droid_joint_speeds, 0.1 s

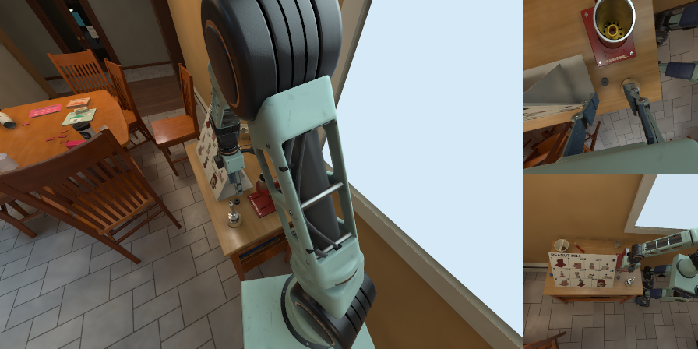R joints -36 24 -16 111 9 46 85, 442 170 158, 0 0 -100, -94 -35 0, 57. Torso joints 344. Base. Head -8 48. Camera -2 125 699, 67 -9 -74, -13 -99 0

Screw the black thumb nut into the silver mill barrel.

[0.07, 0.33, 0.09, 0.06, 0.13, -0.38, -0.09, 0.59, 0.000, 0.000, 0.000, 0.00, 0.00, 0.00]
